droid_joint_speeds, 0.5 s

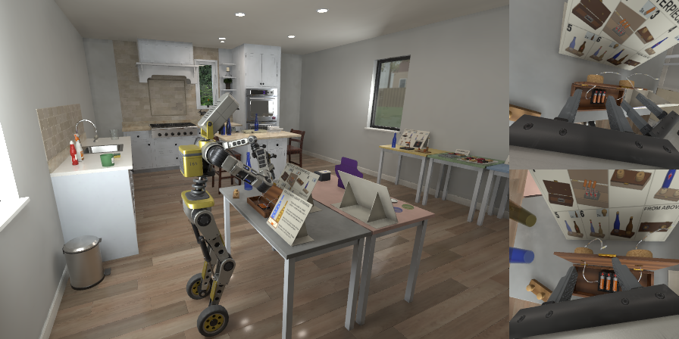R joints 53 13 -56 103 36 -94 -130, 486 19 237, 45 24 -86, 29 -95 -11, 64. L joints 67 49 -58 100 84 -80 -135, 503 174 280, 23 -39 -89, -5 -92 39, 45. Torso joints 448. Base. Camera -366 -1578 777, 40 88 -26, 91 -42 0

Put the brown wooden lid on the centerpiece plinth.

[0.18, -0.27, 0.01, -0.65, 0.07, -0.31, 0.21, 0.42, -0.65, 0.95, 0.25, 0.55, 0.67, 0.49, -0.39, 0.54, 0.000, 0.000, 0.000, 0.000]
